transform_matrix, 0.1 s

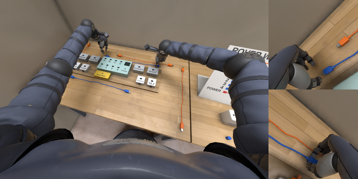R 661 -124 776, -14 3 -99, 97 -18 -14, 4, tips 16 34 124, 16 60 125, 7 45 62, -10 42 56, -22 42 51. L 742 293 818, -12 11 -99, -96 26 14, 17, tips 15 -24 124, 15 -69 125, 6 -43 74, -10 -40 66, -21 -39 60. Base. Camera 117 6 1300, 51 4 -86, 8 -100 0
right matrix: 0.179 0.974 -0.137 0.661 0.984 -0.177 0.027 -0.124 0.002 -0.139 -0.990 0.776; gripper: 0.004; thumb: 0.016 0.034 0.124; index: 0.016 0.060 0.125; middle: 0.007 0.045 0.062; ring: -0.010 0.042 0.056; little: -0.022 0.042 0.051
left matrix: -0.269 -0.956 -0.116 0.742 -0.960 0.256 0.111 0.293 -0.076 0.141 -0.987 0.818; gripper: 0.017; thumb: 0.015 -0.024 0.124; index: 0.015 -0.069 0.125; middle: 0.006 -0.043 0.074; ring: -0.010 -0.040 0.066; little: -0.021 -0.039 0.060
base: 0.000 0.000 0.000

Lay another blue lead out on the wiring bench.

right matrix: 0.179 0.974 -0.141 0.661 0.984 -0.177 0.027 -0.125 0.001 -0.143 -0.990 0.774; gripper: 0.000; thumb: 0.017 0.044 0.121; index: 0.017 0.051 0.121; middle: 0.006 0.045 0.062; ring: -0.010 0.043 0.056; little: -0.021 0.042 0.051
left matrix: -0.268 -0.957 -0.115 0.741 -0.960 0.255 0.112 0.293 -0.078 0.140 -0.987 0.817; thumb: 0.015 -0.025 0.124; index: 0.015 -0.070 0.125; little: -0.021 -0.040 0.059
